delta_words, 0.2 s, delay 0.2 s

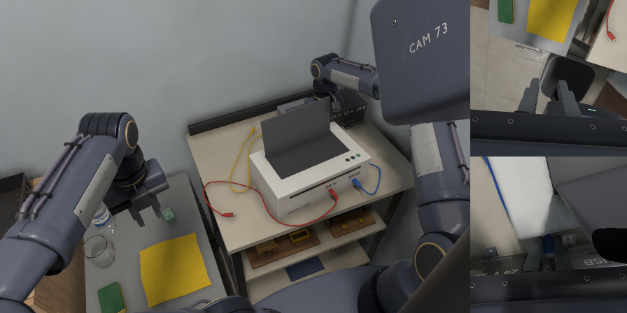R 220 771 807, 3 99 -10, -97 0 -26, 15. L -224 558 364, 0 100 -2, 86 1 52, 27. Base. Camera 825, -6 74 67, 100 9 0

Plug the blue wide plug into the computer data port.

R left 11 near 3 ccw 1 close 9 L right 0
